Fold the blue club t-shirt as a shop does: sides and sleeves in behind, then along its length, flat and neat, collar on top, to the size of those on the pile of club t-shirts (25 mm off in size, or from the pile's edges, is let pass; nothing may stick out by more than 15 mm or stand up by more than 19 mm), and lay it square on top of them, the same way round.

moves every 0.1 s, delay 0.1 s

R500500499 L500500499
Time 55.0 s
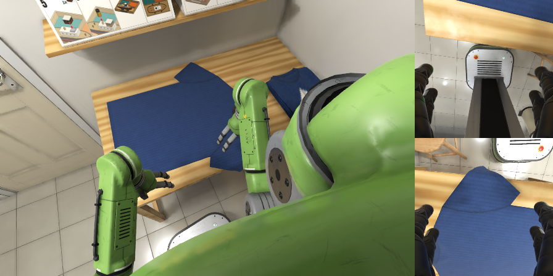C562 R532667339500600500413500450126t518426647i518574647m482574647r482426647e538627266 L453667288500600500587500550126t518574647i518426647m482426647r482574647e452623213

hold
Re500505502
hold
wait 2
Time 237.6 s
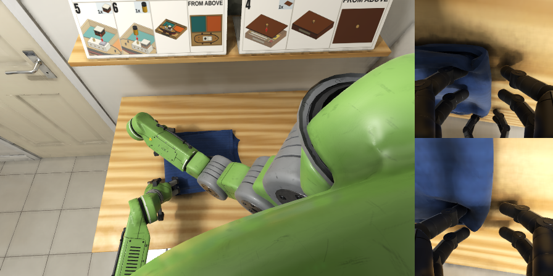C562 R455698356511594533401514494040t518471647i518528647m482529646r482472647e511634290 L461697303506585552401511494040t518528647i518472646m482472647r482528647e450638194

R502500499t500517495i500477492m500477493r500523492 L501501499t500487496i500520494m500519494r500481494
R502500499t500518495i500478492m500478493r500522492 L501501499t500487496i500520494m500517494r500483494
R502500500t500514496i500484494m500484495r500516494 L501500499t500502502i500498502m500495503r500505503
R502500500t500509498i500491498m500492499r500508499 L502500500t500502502i500497502m500496503r500504503
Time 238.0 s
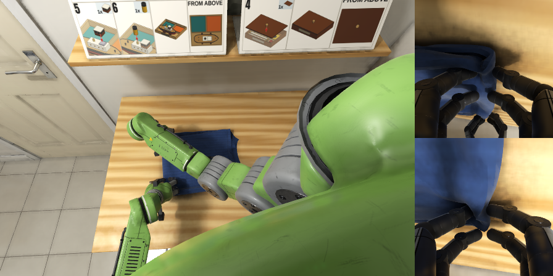C562 R456698356511594533401514494006t518486643i518508641m482508641r482493640e511634290 L461698303506585552401511494013t518516643i518487642m482489642r482510642e449638194

Rt500506499i500494500m500498501r500503501 Lt500497500i500504500m500503501r500497501
R502500499t500506499 L502500499t500489496i500513495m500515494r500485494
Rt500506499i500495499m500498500r500502500 L502500499t500486494i500517493m500520491r500480491
R503501500t500507498i500494498m500496499r500504499 L502500500t500487495i500516493m500515493r500485493
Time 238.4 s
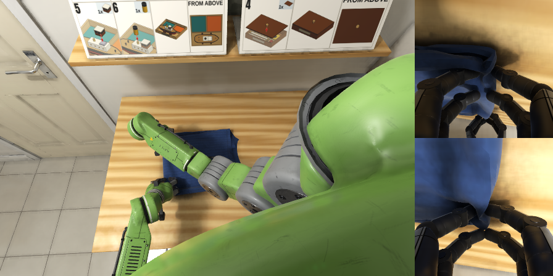C562 R456698356511594533401513494005t518487644i518508643m482507642r482494642e511634290 L462697303506585552401511494010t518514644i518489643m482491643r482508643e449638194

Rt500508498i500491497m500493498r500507498 Li500514494r500487494
R502501500t500510497i500488496m500490496r500509497 L502500500i500514494m500513494
R503501500t500513495i500483493m500486493r500514494 Lt500489496i500515494r500487494
Rt500514494m500486493r500514493 L502500500m500514494r500486494
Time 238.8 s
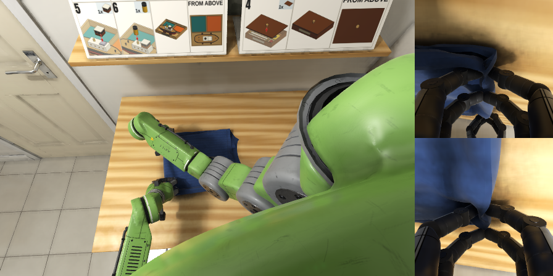C562 R457698356510594533401513494004t518488645i518508643m482507643r482495643e512634289 L463697303506585552401511494003t518511643i518492642m482494642r482505642e449638194

Rt500513495i500485494m500487494r500512494 Li500515493
Rt500511496i500487495m500489496r500510496 Lt500488495i500516493m500515494r500485493
Rt500512494i500485493m500487494r500512494 Lm500516493
Rt500515493i500481491m500484492r500515492 Li500517493
Rr500516492 Lt500487495i500517492m500516492r500484492
R502501500
Ri500481491 Lt500486494i500517492m500516492r500483492
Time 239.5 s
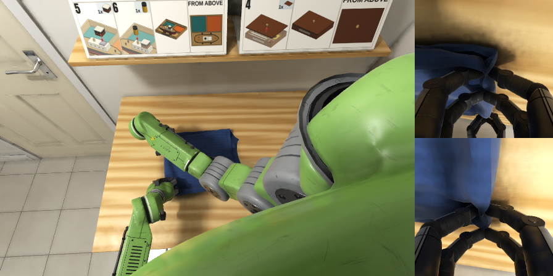C562 R457698356511594533401513494002t519489645i518508644m482506644r482495643e512634289 L463697303506585552401511494003t519511645i518493644m482495643r482505643e449638194

Lm500517492
Li500518491
Lr500483491
R501500499 L501500499t500486494i500519491r500482491
R502495499 L502495500m500517491
R502489500m500484492 L502488500
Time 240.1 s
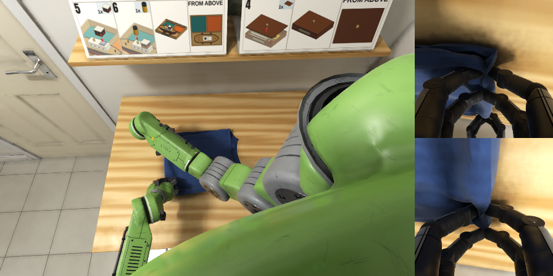C562 R457697356511594533401513494002t519489646i518507644m482506644r482495643e512634289 L463697303506585552401511494002t519510645i518492644m482494644r482505644e449638194

R502484500t500516493i500481491 L503483500t500485493m500518490r500482490
R502480500 L503480499i500519490
R502480499m500483491r500517491 L502481500
R502484499i500480490 L502485500
